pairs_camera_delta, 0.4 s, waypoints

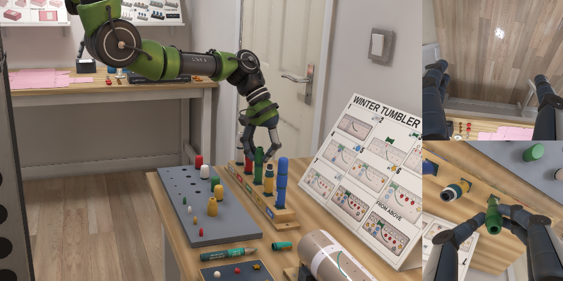R 129 41 1164, -2 94 34, -78 -22 59, 15, tips 0 -17 144, 12 15 146, -12 16 146. L -477 -364 1859, -2 94 33, -93 10 -35, 126, tips 0 75 145, 12 -74 147, -12 -74 147. Base. Camera 519, 2 -94 -33

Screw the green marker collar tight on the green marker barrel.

R: position x=+0 y=+0 z=+0 rotation rx=-0.5 ry=+18.3 rz=+6.7 grip=-15 thumb thumb_x=+0 thumb_y=+15 thumb_z=-6 index index_x=+0 index_y=-13 index_z=-4 middle middle_x=+0 middle_y=-12 middle_z=-4 | L: position x=+0 y=+0 z=+0 rotation rx=+0.1 ry=+0.0 rz=+0.0 | base forward=+0 left=+0 turn_left=+0.0
